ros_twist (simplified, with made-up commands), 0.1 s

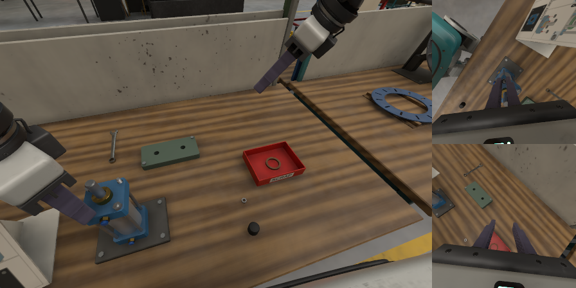R 539 -226 259, 35 35 -87, 70 -71 0, 50. L 308 184 191, 0 0 -100, 64 76 0, 13. Base. Camera 147 -16 492, 66 -14 -74, -20 -98 0

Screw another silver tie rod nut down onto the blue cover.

right_twist: {linear: {x: 0.000, y: 0.000, z: 0.000}, angular: {x: 0.00, y: 0.00, z: 0.00}}
right_gripper: {position: 0.050}
left_twist: {linear: {x: 0.000, y: 0.000, z: 0.000}, angular: {x: 0.00, y: 0.00, z: 0.00}}
left_gripper: {position: 0.027}
cmd_vel: {linear: {x: 0.000, y: 0.000}, angular: {z: 0.00}}
